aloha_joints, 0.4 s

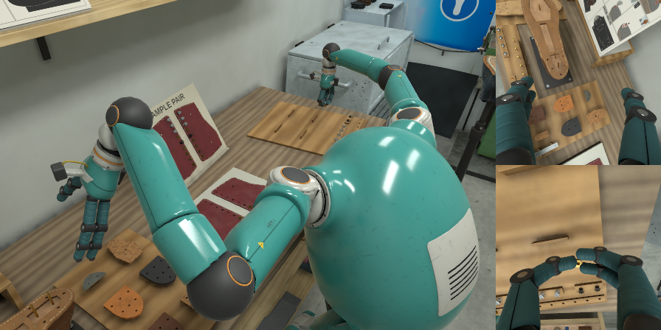R joints 98 74 -66 52 -88 91 -107, 609 -490 882, 0 0 -100, 31 -95 0, 1, tips 0 -11 129, 12 5 130, -12 9 131. L joints 117 146 -62 119 -94 104 -5, 244 625 1129, 20 54 -82, 98 -7 19, 126, tips 0 75 145, 12 -74 147, -12 -74 147. Torso joints 392. Base. Camera -338 676 1611, 64 -50 -58, -62 -79 0
[2.042, 2.557, -1.087, 2.079, -1.639, 1.817, -0.094, 1.00, 0.000, 0.075, 0.145, 0.012, -0.074, 0.147, -0.012, -0.074, 0.147, 1.706, 1.283, -1.157, 0.907, -1.530, 1.595, -1.864, 0.00, 0.000, -0.011, 0.129, 0.012, 0.005, 0.130, -0.012, 0.009, 0.131, 0.392, 0.000, 0.000, 0.000]

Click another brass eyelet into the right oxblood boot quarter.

[2.043, 2.556, -1.081, 2.076, -1.637, 1.820, -0.097, 1.00, 0.000, 0.075, 0.145, 0.012, -0.074, 0.147, -0.012, -0.074, 0.147, 1.709, 1.393, -1.186, 1.410, -1.473, 1.559, -1.464, 0.00, 0.000, -0.009, 0.128, 0.012, 0.005, 0.130, -0.012, 0.006, 0.130, 0.391, 0.000, 0.000, 0.000]
